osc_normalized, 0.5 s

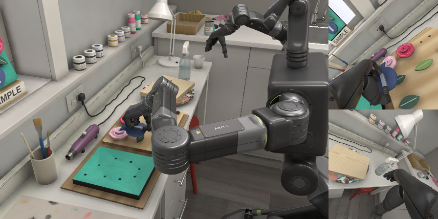R 390 -447 984, 0 1 -100, 88 -48 0, 96, tips 15 -12 123, 21 106 124, 4 106 125, -13 107 122, -28 104 102. L 556 121 848, 3 0 -100, -100 -4 -3, 23, tips 17 -20 107, 17 -73 107, 6 -45 63, -10 -43 56, -22 -42 51. Base. Camera 129 1005 1500, 30 -81 -50, -94 -34 1

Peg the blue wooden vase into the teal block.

[0.000, 0.000, 0.000, 0.000, 0.000, 0.000, -1.00, 0.000, 0.000, 0.000, 0.000, 0.000, 0.000, 0.000, 0.000, 0.000, 0.000, 0.000, 0.000, 0.000, 0.000, 0.000, -0.297, 0.660, -0.006, -0.007, 0.019, -0.001, 0.82, 0.000, 0.000, 0.000, 0.000, 0.000, 0.000, 0.000, 0.000, 0.000, 0.000, 0.000, 0.000, 0.000, 0.000, 0.000, 0.000, 0.000, 0.000]
